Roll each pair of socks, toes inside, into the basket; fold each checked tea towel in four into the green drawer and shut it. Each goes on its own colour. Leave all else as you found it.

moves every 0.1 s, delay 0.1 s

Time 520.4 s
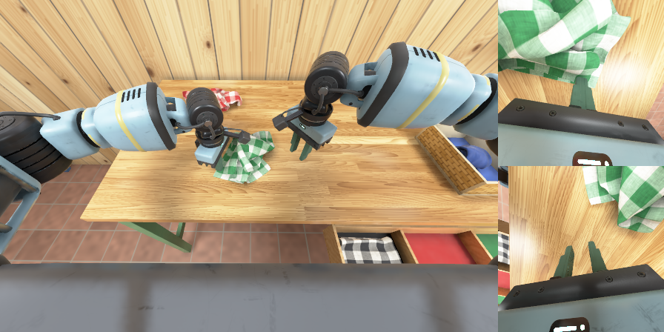C555 R538595327500600500443500582028e606538291 L478610326500600500471500404000e408552295 E500555

hold
hold
hold
L500501500
hold
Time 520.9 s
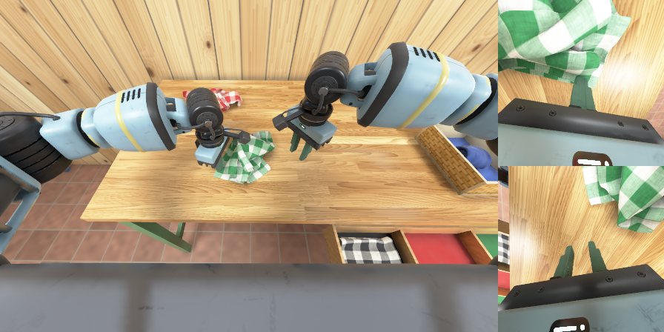C555 R538595327500600500443500582028e606538291 L478610326500600500471500404000e408552295 E500555

L501501500
L503501502
L504502503
L505501504
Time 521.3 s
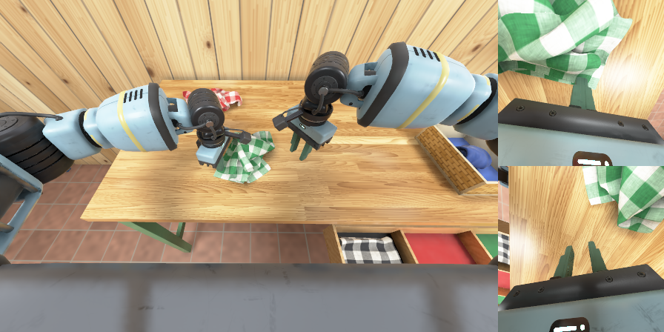C555 R538595327500600500443500582028e606538291 L479611326500600500471500404000e408553295 E500555

L505501504
L506501504
L506501504
L506501504
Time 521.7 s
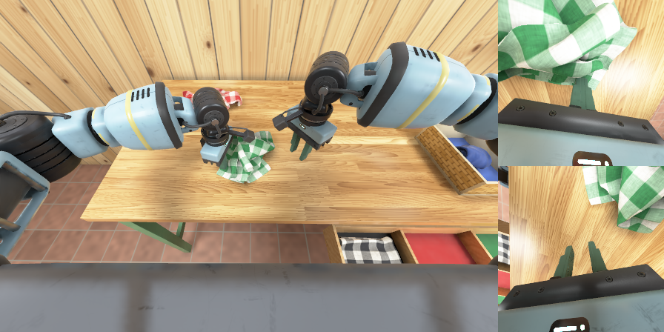C555 R538595327500600500443500582028e606538291 L482611328500600500471500404000e411553296 E500555

L505501505
L506501505
L506501504
L505501504
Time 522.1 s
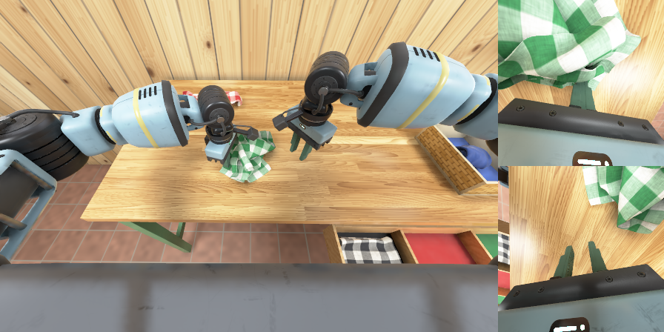C555 R538595327500600500443500582028e606538291 L484611330500600500471500404000e414553297 E500555

L505501504
hold
hold
hold
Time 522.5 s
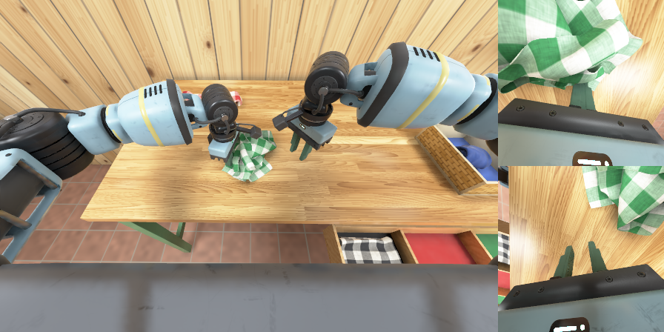C555 R538595327500600500443500582028e606538291 L486611331500600500471500404000e416553297 E500555

hold
L498494498
L495488495500500500514
L493487492500500500510
L491491489500500500519
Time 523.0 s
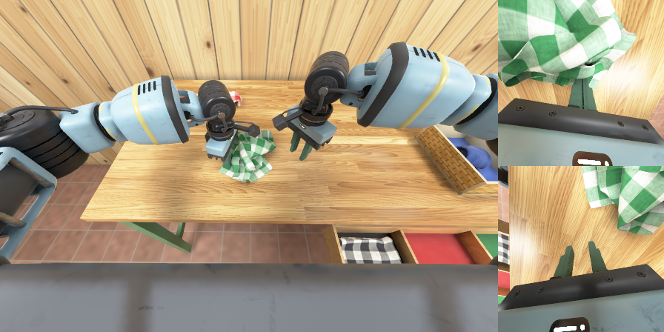C555 R538595327500600500443500582028e606538291 L484608330500600500471500404008e415552297 E500555

L487494487
L485495485500500500515
L485496483
L487497483
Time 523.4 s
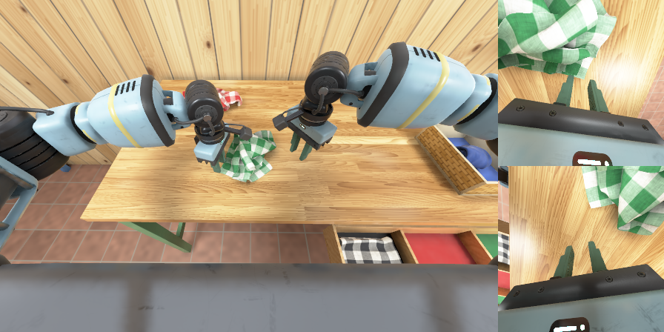C555 R538595327500600500443499582028e606538291 L479605324500600500471500404028e408550295 E500555

L492498489
hold
hold
L500500500
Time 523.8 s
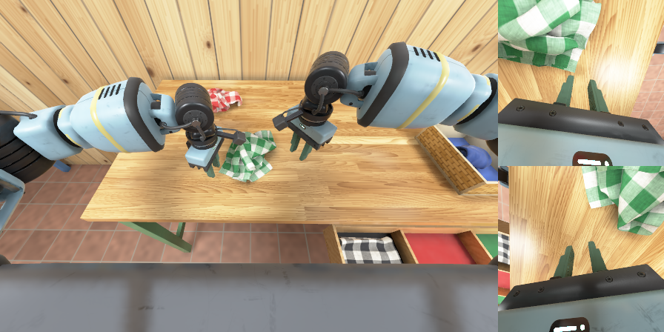C555 R538595327500600500443500582028e606538291 L476605320500600500471500404028e403550293 E500555

L500500500500501500500
L500500500500508500500
L501501500500515500500
L502501501500518500500
L502500501500519500500
